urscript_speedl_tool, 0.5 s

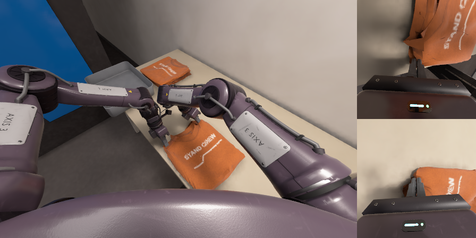R 107 613 424, 55 84 -1, 59 -40 -70, 2. L -71 617 279, 30 88 -36, 57 -47 -68, 2. Base. Head 0 55. Camera 654, -1 82 58, 100 1 0

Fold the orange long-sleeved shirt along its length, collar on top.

speedl(in_tool([0.003, 0.001, 0.001, 0.00, 0.00, 0.00]), a=5) # right
rq_move(255) # right
speedl(in_tool([0.000, 0.000, 0.001, 0.00, 0.00, 0.00]), a=5) # left
rq_move(253) # left
set_base([0.000, 0.000, 0.000])
set_head([0.00, 0.00])
